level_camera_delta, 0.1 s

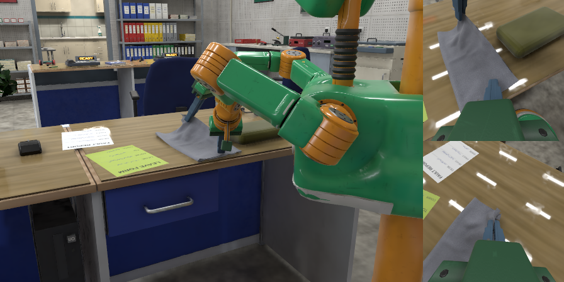R -75 281 1197, -47 83 30, 54 1 84, 3. L 25 324 998, -7 74 67, 100 1 9, 0. Camera 476, 0 29 96, 100 1 0

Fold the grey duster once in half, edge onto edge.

R506512514504500507497 L500501500500500500500
